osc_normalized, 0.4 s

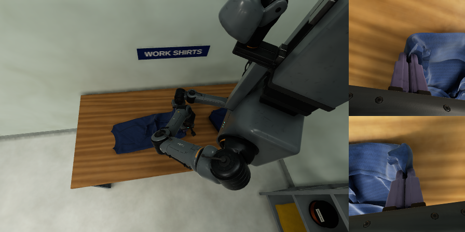R 372 -194 137, 0 0 -100, -76 -65 -1, 5. L 246 -64 137, 0 0 -100, 76 65 0, 5. Base. Camera 198 412 1271, 13 -43 -89, -89 -44 8

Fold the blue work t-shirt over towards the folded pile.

[0.000, 0.000, 0.006, 0.000, 0.000, 0.000, 1.00, 0.001, 0.001, 0.006, 0.000, 0.000, 0.000, 0.86, 0.000, 0.000, 0.000]
